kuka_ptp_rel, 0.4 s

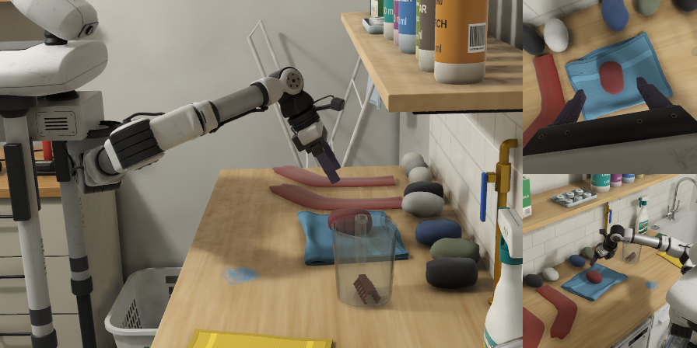R joints 66 109 -74 103 -86 80 -136, 797 -91 157, 47 -2 -88, -5 -100 -1, 92. Torso joints 567. Camera 747 -1779 628, -6 96 -27, 100 6 -4

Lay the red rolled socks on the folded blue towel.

PTP_REL {A1 -0.35, A2 1.04, A3 3.64, A4 -2.22, A5 1.73, A6 3.49, A7 -1.30}
